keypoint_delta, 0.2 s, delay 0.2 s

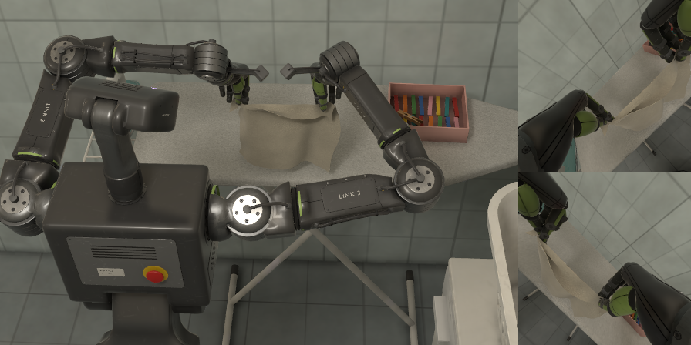R 81 1149 1328, -1 100 0, -14 0 99, 0, tips 9 37 125, 17 49 125, 4 52 126, -13 47 122, -27 49 109. L -101 1155 1342, 0 100 0, -28 0 -96, 0, tips 10 -57 121, 27 -50 126, 4 -72 124, -12 -55 121, -28 -57 109. Camera 2268, -4 72 70, 100 5 0

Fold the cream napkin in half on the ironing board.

R506532539501501506500500506t508525491i502487495m500492496r500500500l500501500 L500533541500500506500499506t506487494i493514494m500502499r500500500l500499500
